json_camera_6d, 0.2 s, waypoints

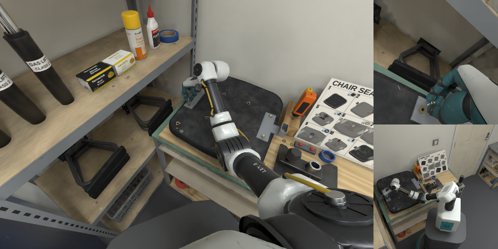R 11 -130 784, -6 60 80, -81 -50 31, 2, tips 14 38 125, 24 53 125, 6 56 125, -10 42 58, -22 41 53. Base. Head -20 50. Camera 677, 0 -63 -78
{"arm": {"position": [0.011, -0.130, 0.784], "rotation": [-0.588, 0.626, -0.512, -0.806, -0.504, 0.310], "gripper": 0.002, "thumb": [0.014, 0.038, 0.125], "index": [0.024, 0.053, 0.125], "middle": [0.006, 0.056, 0.125], "ring": [-0.010, 0.042, 0.058], "little": [-0.022, 0.041, 0.053]}, "base": [0.000, 0.000, 0.000], "head": [-0.348, 0.873]}

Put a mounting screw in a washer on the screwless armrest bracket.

{"arm": {"position": [0.013, -0.128, 0.787], "rotation": [-0.588, 0.627, -0.511, -0.806, -0.504, 0.309], "gripper": 0.000, "thumb": [0.015, 0.043, 0.123], "index": [0.023, 0.052, 0.125], "middle": [0.006, 0.052, 0.123], "ring": [-0.010, 0.042, 0.059], "little": [-0.021, 0.041, 0.053]}, "base": [0.000, 0.000, 0.001], "head": [-0.347, 0.873]}
